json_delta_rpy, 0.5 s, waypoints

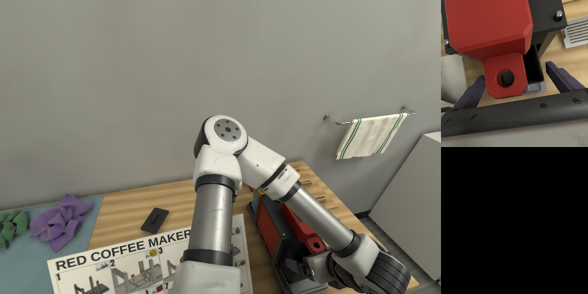R 464 -321 118, 56 1 -83, 2 -100 0, 108. Base. Camera 256 -21 678, 80 -19 -57, -23 -97 0

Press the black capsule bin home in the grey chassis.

{"arm": {"position": {"x": -22.8, "y": -0.7, "z": -2.0}, "rotation": {"roll": 0.0, "pitch": -0.5, "yaw": -0.4}, "grip": 1.00}, "base": {"forward": -0.1, "left": -0.4, "turn_left": 0.0}}
